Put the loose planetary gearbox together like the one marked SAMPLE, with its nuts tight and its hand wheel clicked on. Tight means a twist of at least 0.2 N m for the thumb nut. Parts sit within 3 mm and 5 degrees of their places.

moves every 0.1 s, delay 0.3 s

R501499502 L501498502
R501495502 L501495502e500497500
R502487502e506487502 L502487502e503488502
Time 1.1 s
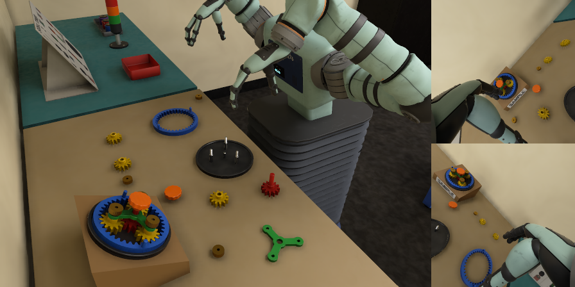C537 R494580483501600501410501456081t513490603i518589604m503589605e488540564 L520583403500600500590500544081t513510603i518411604m503410605e602577393

R503479503499500501500e510478504 L503479503499500501500e504479503
R503474503e511474504 L503473503e502476503
R502473503e510475503 L502472503e499475503
R500477502e508478502 L500476502e499478502
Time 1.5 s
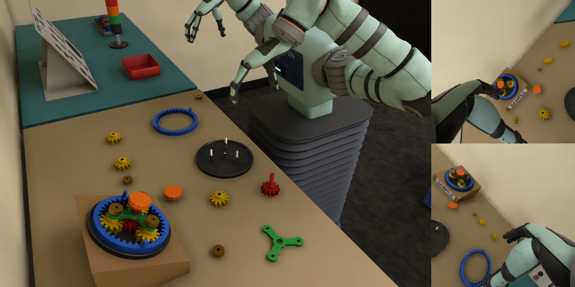C537 R494575483500600501410500456081t513490603i518589604m503589605e491534565 L521578403500600500590500544081t513510603i518411604m503410605e603572394

R499481500e505480501 L499481500e500480502
R498482500e505480500 L498482500e501480502
R499481501e505479501 L499480501500500500500e500479502
R500483501500500500500e504480500 L500483502e502479502
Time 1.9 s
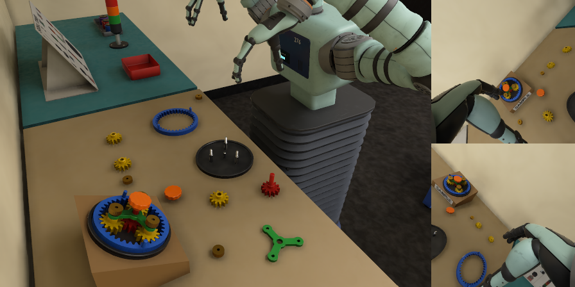C537 R495566484500600500410500456081t513490603i518589604m503589605e494526566 L522568404500600500590501544081t513510603i518411604m503410605e603563395

R499491501e502486499 L499491502500500500500e503484502
R499498502500500499500e500495499 L499498501
R499500501
hold
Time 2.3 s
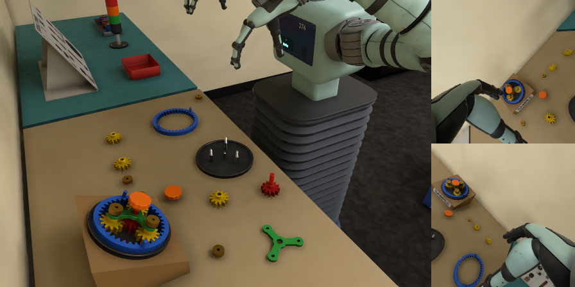C537 R494559483500600501410500456081t513490603i518589604m503589605e497515567 L521561403500600500590500544081t513510603i518411604m503410605e605552396

L500497501500500500500
hold
B500502500
B501510500
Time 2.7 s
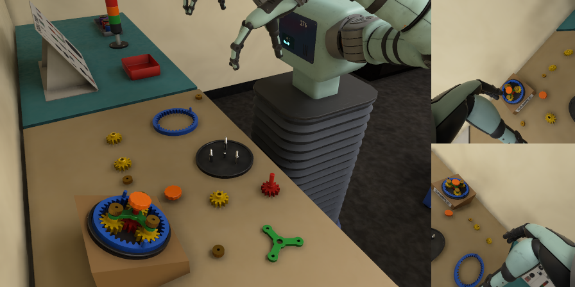C537 R494559483501600501410501456081t513490603i518589604m503589605e497515566 L520562403500600500590500544081t513510603i518411604m503410605e605552396

B501520500
B502530500
B503539500
B503548501
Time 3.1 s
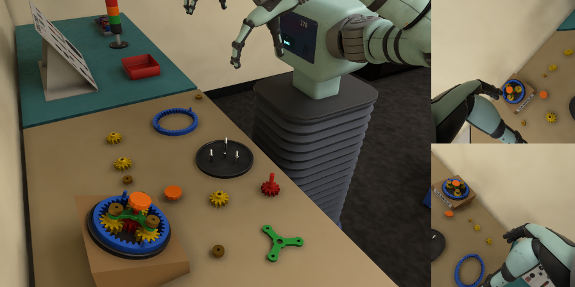C537 R495559481501600500410501456081t513490603i518589604m503589605e499515562 L521561401500600500590500544081t513510603i518411604m503410605e607552392

B504555501
B505560500
B504563500
B504565500
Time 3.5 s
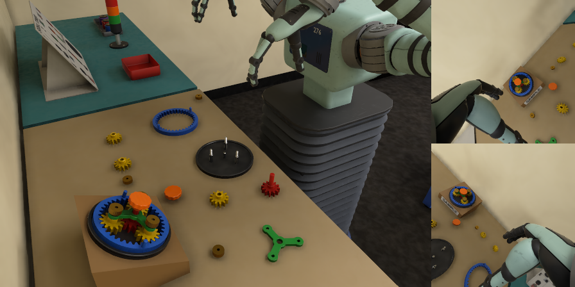C537 R503559460501600501410501456081t513490603i518589604m503589605e506515543 L530561380500600500590500544081t513510603i518411604m503410605e615552373

B505566500
B505564501
B504561501
B504556500
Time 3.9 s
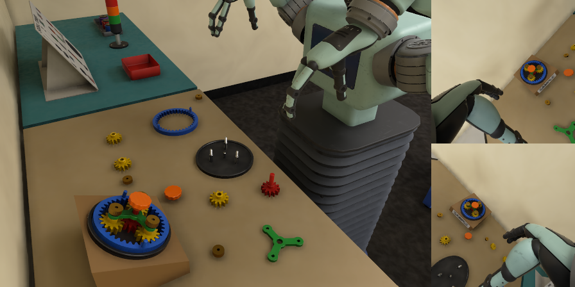C537 R514559433501600501410501456081t513490603i518589604m503589605e517515517 L541561353500600500590500544081t513510603i518411604m503410605e625552346

B503549500
B503541500
B502532500
B501522501
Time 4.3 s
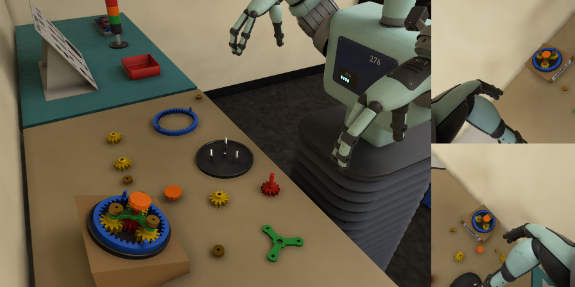C537 R523559411501600501410501456081t513490603i518589604m503589605e524515499 L550562331500600501590500544081t513510603i518411604m503410605e633552328

B501512500
hold
hold
hold
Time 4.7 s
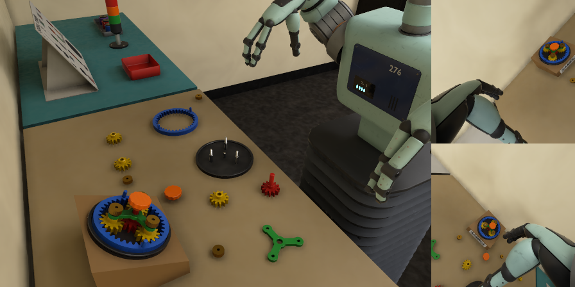C537 R528559399501600501410501456081t513490603i518589604m503589605e530515485 L555562319500600501590500545081t513510603i518411604m503410605e638552313

hold
hold
L502499499
R502500500499500498500
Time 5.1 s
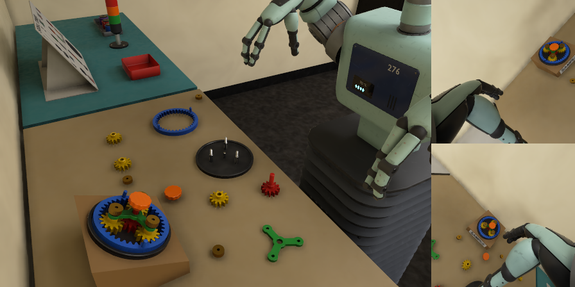C537 R527559401501600501410501456081t513490603i518589604m503589605e530515484 L554561321500600500590500544081t513510603i518411604m503410605e639552313

R504503499497500494500
R509506497494500489500e493507500
R515509492491501483500e491509501
R521509487488502476500e486514501
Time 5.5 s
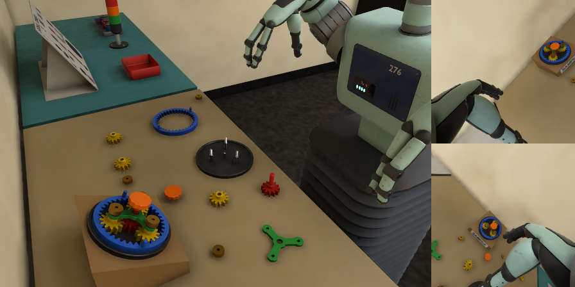C537 R529560399505600499410504456081t513490603i518589604m503589605e529516484 L554561320500600500590500545081t513510603i518411604m503410605e639552313

R527507484485504469500e483518502
R531502483483507461500e480523504
R532493482482511453500e478528506
R528480482481515446500e477532507
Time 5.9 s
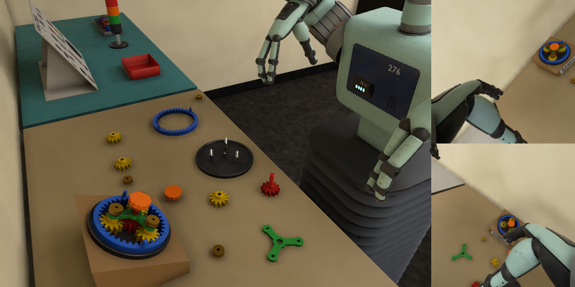C537 R539564393538591481414527457081t513490603i518589604m503590605e524521484 L554561320500600500590500545081t513510603i518411604m503410605e639552313

R519467483482519439500e477535510
R505455485484522431500e478538512
R484448488486525424500e479542515
R459448493489527419500e481545517
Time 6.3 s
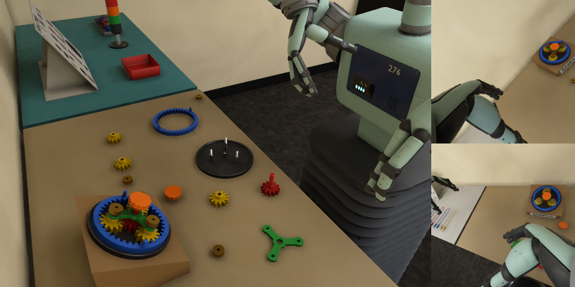C537 R551558384578542453439568459081t513490603i518589604m503590605e517530486 L554561320500600500590500544081t513510603i518411604m503410605e639552313

R433456501491528415500e484547519
R410472510492528412500
R394496521493528410500
R390523531493528410500
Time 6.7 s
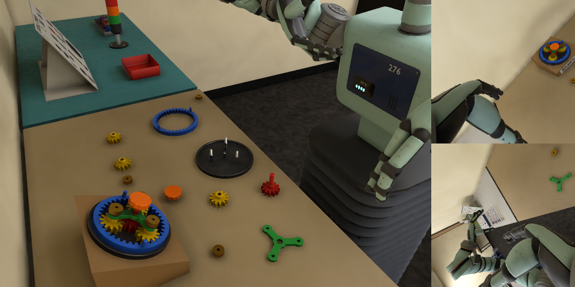C537 R535531378530441425531581450081t513490603i518589604m503590605e508551495 L554561320500600500590500545081t513510603i518411604m503410605e639552313

R396547541492528412500
R410567549491529416500
R430581555492529422500e505539523
R451587558492529428500e507535522
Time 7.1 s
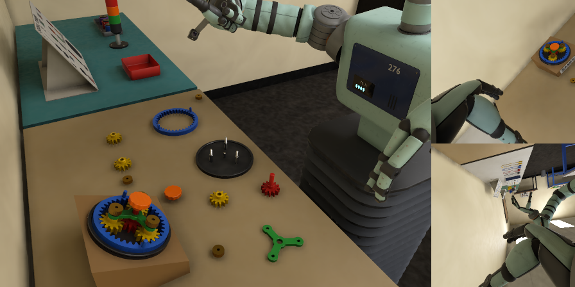C537 R485540391424470442562497421081t513490603i518589604m503590605e506569506 L554561320500600500590500544081t513510603i518411604m503410605e639552313

R471586559494530434500e509530522
R488580557496529441500e510524519
R501571553498528449500e511521519
R511560549500525456500e510516515
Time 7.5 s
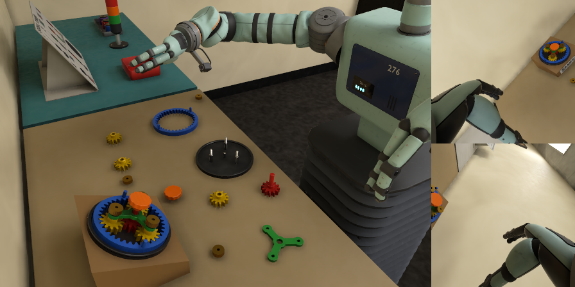C537 R462574413418551473500453412081t513490603i518589604m503590605e508581515 L554561320500600500590500544081t513510603i518411604m503410605e639552313

R516549543502522463500e509513513
R517538536503518471500e508511511
R516527528503514477500e506508508
R513518521503511483500e504506505
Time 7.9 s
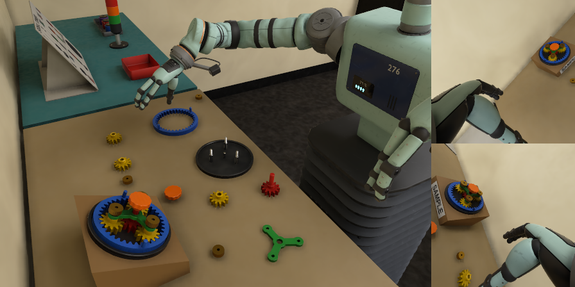C537 R465608438474596495433478429081t513490603i518589604m503590605e514592525 L554561320500600500590500544081t513510603i518411604m503410605e639552313

R509511514502507490500e503504503
R505504507501503495500
hold
hold
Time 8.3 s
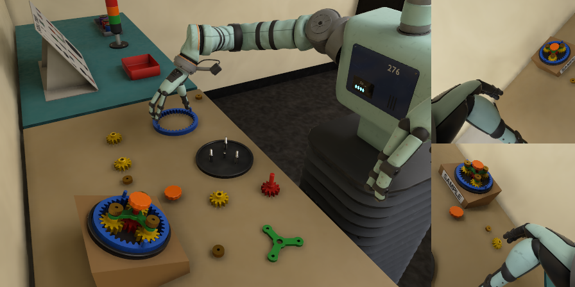C537 R471618447497600500420498440081t513490603i518589604m503590605e516595529 L554561320500600500590500545081t513510603i518411604m503410605e639552313

R501499500
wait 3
R502497501
hold
hold
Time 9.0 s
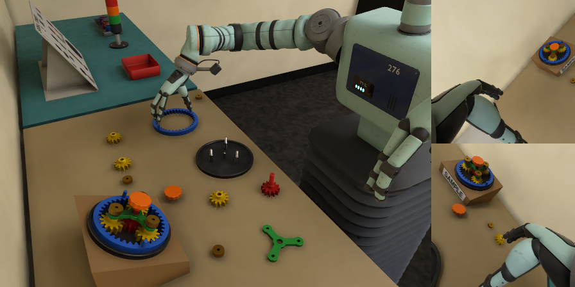C537 R471619448500600501419501441081t513490603i518589604m503590605e517595529 L554561320500600500590500544081t513510603i518411604m503410605e639552313

hold
R502498505500501500500t500505501i500495501m500494500
R504498511500502501500t500511501i500489501m500489500
R507500526499505501500t500511501i500488501m500488500
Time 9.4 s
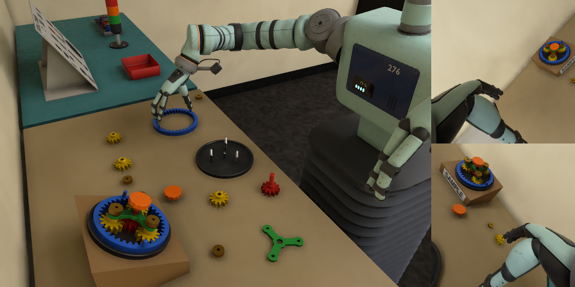C537 R472618448500600501419501441081t513490603i518589604m503590605e517594529 L554561320500600500590500545081t513510603i518411604m503410605e639552313

R510503541498508502500t500512500i500489500m500488500
R513513552498510502500t500511500i500489500m500488500
R514525558499512502500t500512500i500489500m500488500e543489545
R515535557499512503500t500512500i500489500m500488500e546494539
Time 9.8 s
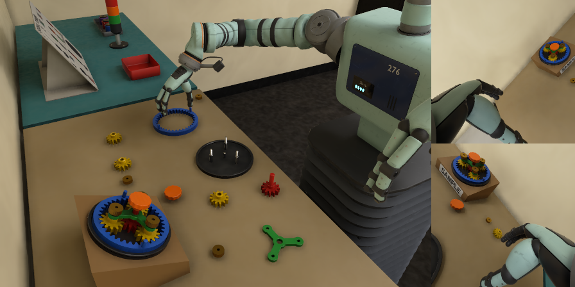C537 R474619457499600500416499446065t513500605i518577606m503578605e520593535 L554561320500600500590500544081t513510603i518411604m503410605e639552313

R514540553500510503500t500503500i500498500m500499500e544501531
R511537544500508502500t501514498i500491499m500496499
R508529533500507501500t500502500i500496500m500497500
R505517520501505501500i500499500m500498500
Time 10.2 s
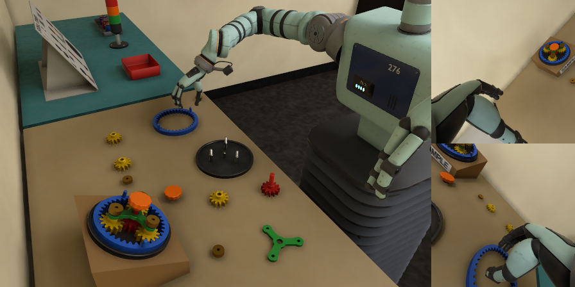C537 R480631481494600497408494461037t513514605i518564606m504564605e539588554 L554561321500600500590500544081t513510603i518411604m503410605e639552313

R503507510t500511498i500491498m500495499
R502502504500501500500t499500500i500500499m500498500
R501500501t500499500i500501500
hold
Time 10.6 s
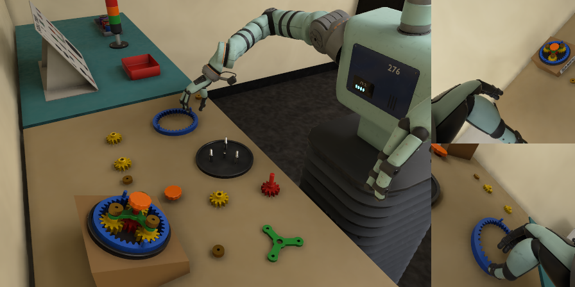C537 R482642493492600498405492469028t513520604i518559605m504561605e552592561 L554561321500600500590500545081t513510603i518411604m503410605e639552313

hold
R501505499
R502511498t500499500
R502513498
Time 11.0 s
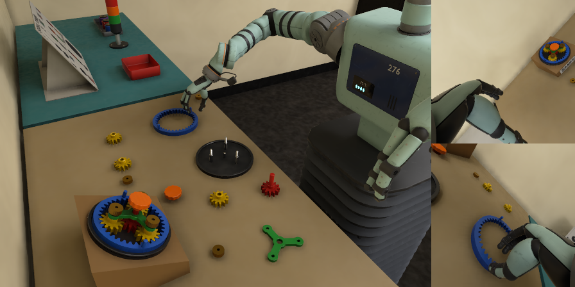C537 R482643494492600498405492470028t513519604i518560605m504560605e552592562 L554561320500600500590500544081t513510603i518411604m503410605e639552313

R501512499500499500500
R501508499
R502504499t500502500i500498500m500497500
Rt500504500i500496500m500495500
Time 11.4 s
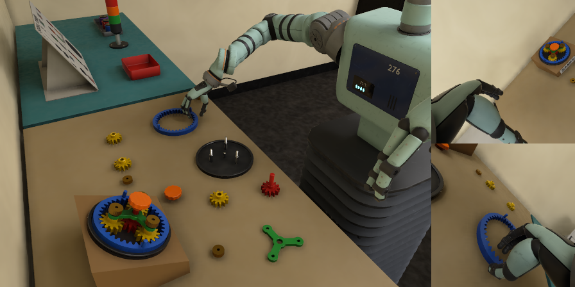C537 R483649493492600498405492469029t513519604i518560605m504560605e553597561 L554561320500600500590500544081t513510603i518411604m503410605e639552313

Rt500504500i500496500
R501499500t500504500i500496500m500495500
Rt500504500i500496500m500495500
Ri500496500m500495500
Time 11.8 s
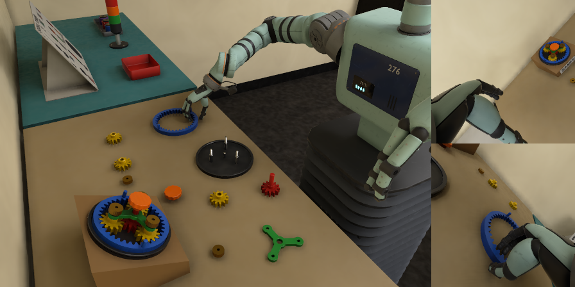C537 R483650492492600498405492469023t513521604i518557605m504556605e553598560 L554561320500600500590500545081t513510603i518411604m503410605e639552313

Rt500503500i500496500m500495500
Rt500504500i500495500m500495500
Rt500499500i500495500m500500499
R501498500t500505499i500497499m500498499
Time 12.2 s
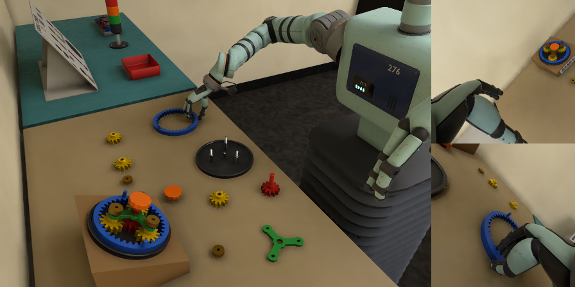C537 R483650492492600498405492469014t513525604i518553605m504551605e553598560 L554561320500600500590500545081t513510603i518411604m503410605e639552313

R502495500t501512496i500495497m500497498
R502489500t501518494i499492496m500495498
R502477499500498500500t501516495
R503466496500494500500i499490497m500494498
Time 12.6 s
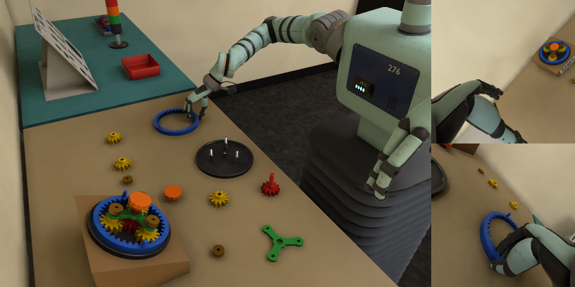C537 R483650492492600498405492469012t513526604i518550605m503549605e553598560 L554561320500600500590500545081t513510603i518411604m503410605e639552313

R504462491500489500500
R505463488500485500500m501493497
R505471487500482500500
R504480487500481500500
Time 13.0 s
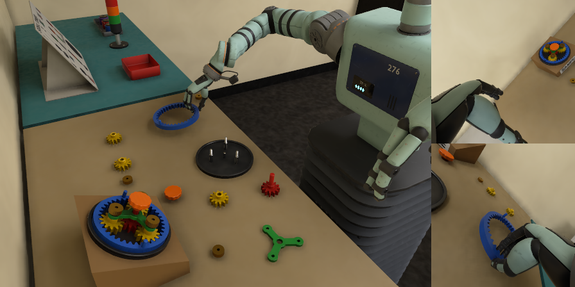C537 R484637490493600497409492460010t513528604i517551605m503550606e551586562 L554561321500600500590500545081t513510603i518411604m503410605e639552313

R505489488499480500500
R506495488499479500500
R506496487499479500500e493502497
R506496486500480500500e491505496
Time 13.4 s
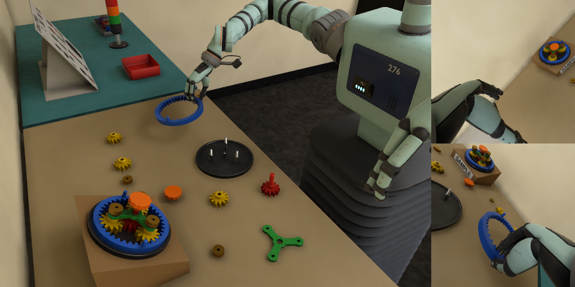C537 R486628484494600496424493436010t513528604i517551605m504550606e549576561 L554561320500600500590500545081t513510603i518411604m503410605e639552313

R507497487500480500500
R507498487499479500500
R507498486499480500500
R507498486500480500500
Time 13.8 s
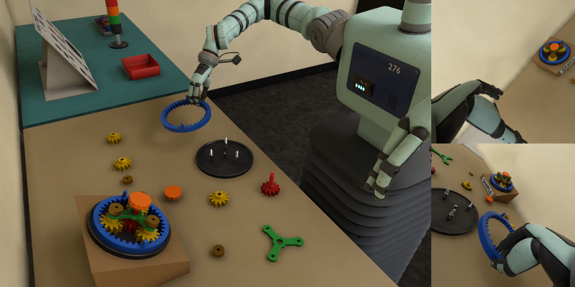C537 R488628479496600494444493417010t513528604i517550605m504550606e546577560 L554561321500600500590500545081t513510603i518411604m503410605e639552313

R507497487500480500500
R507497487499479500500
R505498486499479500500
R505499486500480500500
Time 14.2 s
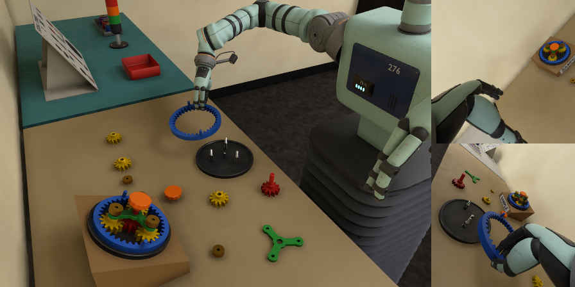C537 R491627472498600493476493403010t513528604i517550605m504550606e540584556 L554561320500600500590500545081t513510603i518411604m503410605e639552313

R505499486500480500500
R506499487500480500500
R507499487500480500500
R507498486499480500500
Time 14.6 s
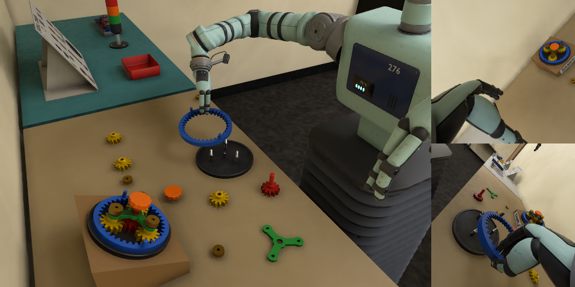C537 R493627465500600492508492401010t513528604i517550605m504550606e533591549 L554561320500600500590500545081t513510603i518411604m503410605e639552313

R506499486499480500500
R505499487500481500500
R505499488500482500500t501513496m500492496
R505499489500484500500
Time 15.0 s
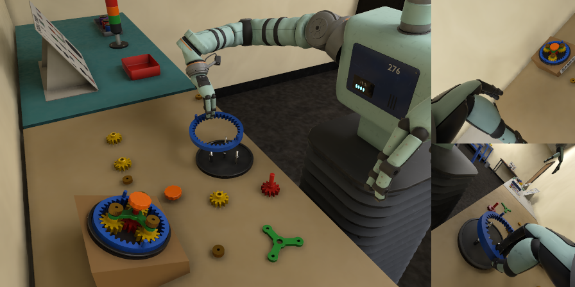C537 R496628459503600492538492408010t513528604i517550605m504550606e526596541 L554561320500600500590500545081t513510603i518411604m503410605e639552313

R505499491500488500500
R504499494500492500500
R502502498500495500500
R501505500
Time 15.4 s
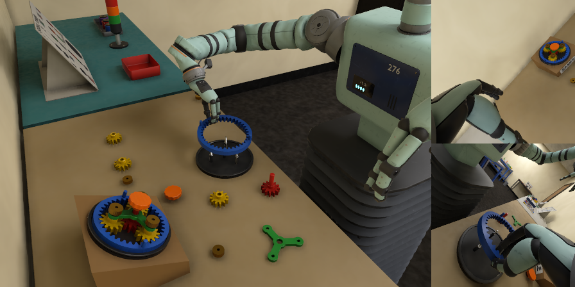C537 R498628454505600494559492420010t513527604i517550605m503549605e520598533 L554561320500600500590500545081t513510603i518411604m503410605e639552313

hold
hold
hold
R501502500499500500500
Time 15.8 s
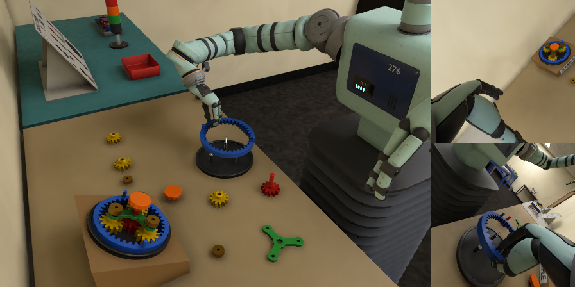C537 R498630453505600494563492423010t513527604i517550605m503549605e519599531 L554561320500600500590500545081t513510603i518411604m503410605e639552313

R500506500498500500500
R499510501496500499500
R498513502496500498500
R498515502496500499500
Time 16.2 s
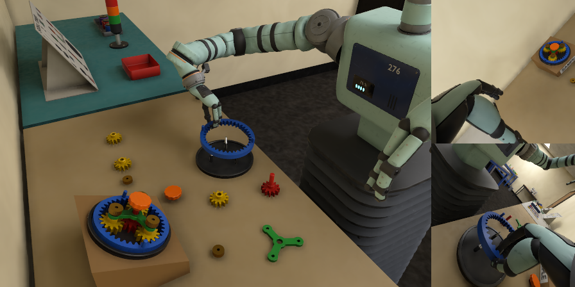C537 R498632453505600493563491423010t513527604i517550605m503549605e520600531 L554561320500600500590500545081t513510603i518411604m503410605e639552313

R498516501496500499500
R499516501
R500513501498500500500
R501509501
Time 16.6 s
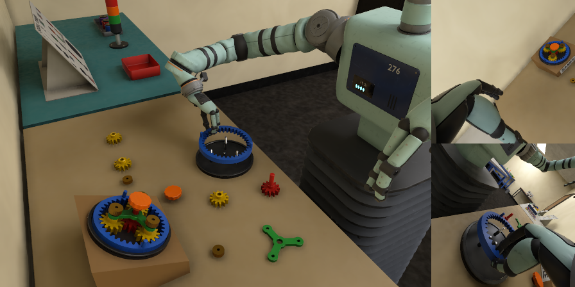C537 R496639453508599486563485424010t513527604i517550605m503549605e522605531 L554561320500600500590500545081t513510603i518411604m503410605e639552313

R501505501
R501502501
R501500500
hold
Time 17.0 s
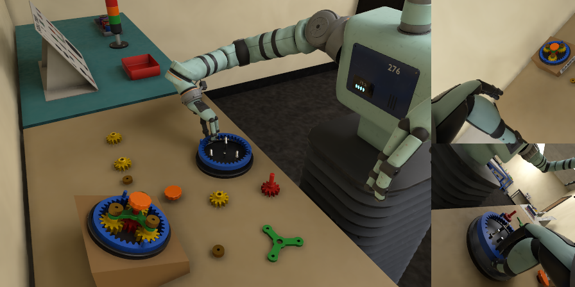C537 R496644453508599485563483424010t513527604i517550605m503549605e523609530 L554561320500600500590500544081t513510603i518411604m503410605e639552313

hold
R500500500
R500502500501500499500
R500503500
R500503500
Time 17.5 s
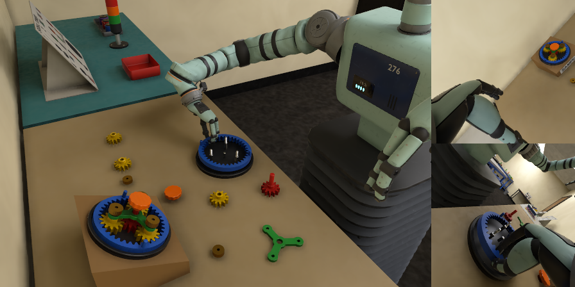C537 R496644453508599485563483424010t513527604i517550605m503549605e523609530 L554561320500600500590500545081t513510603i518411604m503410605e639552313

R500503500
R500502500
hold
R501499500
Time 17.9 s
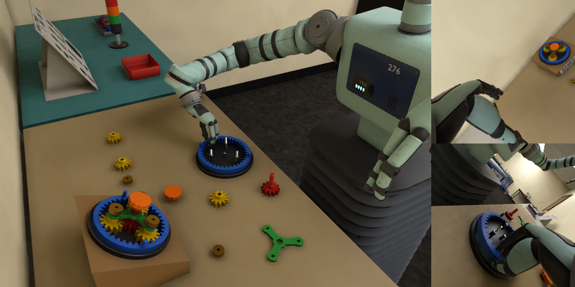C537 R496646453509599486563484424010t513527604i517550605m503549605e523610529 L554561320500600500590500545081t513510603i518411604m503410605e639552313

hold
hold
R502498501
R503499502t501510497i500493497m501495497
Rt500503499i500498499m500498499
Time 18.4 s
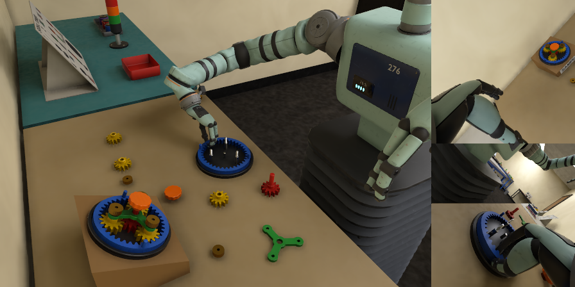C537 R496647453509599486563484424010t513527604i517550605m503549605e523610529 L554561320500600500590500545081t513510603i518411604m503410605e639552313

R501500501t500499500i500501500m500501500
Rt500499500i500501500m500501500
Rt500498500i500501500m500502500
R501498501t500497500i500502500m500502500
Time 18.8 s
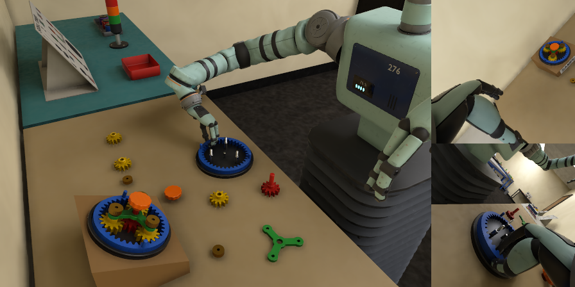C537 R496647453508599486563484424011t513527604i517551605m503549605e523610529 L554561320500600500590500545081t513510603i518411604m503410605e639552313

R501496501t500493501i500506500m500507500
R501491501t500492501i500506500m500509500
R501486500t500496500m500506500
R501483500t500499500
R500483500
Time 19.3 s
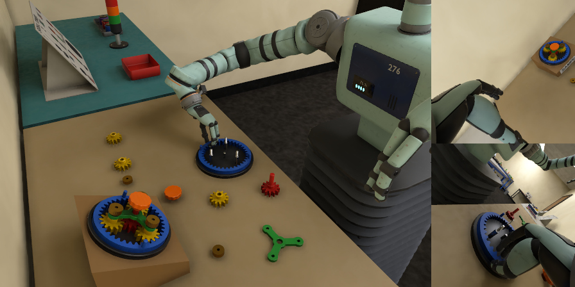C537 R496647453509599486563484424018t513524604i518555605m503553605e523610530 L554561320500600500590500545081t513510603i518411604m503410605e639552313

R500486500
R501491500
R501495501
hold
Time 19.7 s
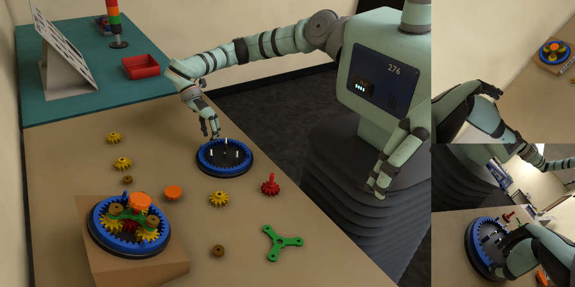C537 R496640453508599486563484424027t513520604i518559605m503559605e522606530 L554561320500600500590500545081t513510603i518411604m503410605e639552313

hold
hold
R502493496501500501500t500495500i500505500m500505500
R503487489
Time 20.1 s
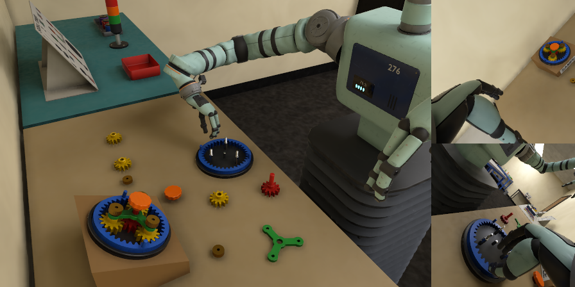C537 R496638453509599486563484424027t513520605i518559605m503559605e522605531 L554561320500600500590500544081t513510603i518411604m503410605e639552313

R505487475502500501500
R507489460503500502500
R508493449504500502500t500499500
R508497444504500503500
